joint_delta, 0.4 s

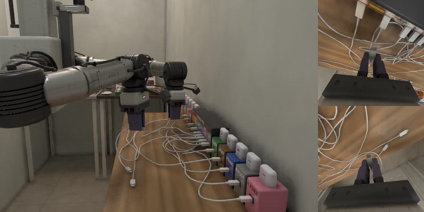R joints 78 74 -72 131 89 -96 78, 385 -339 121, 5 -2 -100, -38 -92 0, 12. L joints 89 -2 -89 73 -91 91 -93, 528 -116 94, 0 0 -100, 20 -98 0, 15. Torso joints 273. Base. Camera 395 -1062 333, 7 98 -21, 100 -7 1

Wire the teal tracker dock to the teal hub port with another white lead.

R506457508519509489403488 L481428487340487475305485 B500500500
